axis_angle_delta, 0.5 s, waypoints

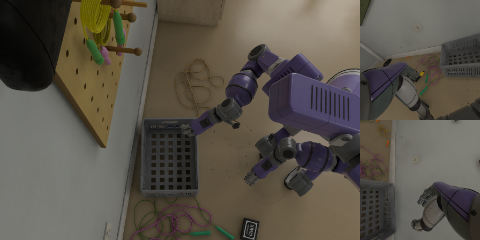R 414 -364 547, 9 -49 -86, 100 5 8, 44, tips 15 18 124, 21 76 125, 4 77 125, -12 76 122. L 286 -54 407, 0 0 -100, -100 0 0, 96, tips 15 12 123, 21 -106 124, 4 -106 125, -13 -107 122. Camera 786 -4 2034, -22 -26 -94, -78 62 1

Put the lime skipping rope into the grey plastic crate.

right position: 9.7 -1.4 16.5; rotation: -0.98 -0.07 0.16 29.9; gripper: 3.7; thumb: 0.0 0.1 0.1; index: 0.0 -0.2 0.1; middle: 0.0 -0.4 0.0; ring: 0.0 -0.1 0.0
left position: 0.0 0.0 0.0
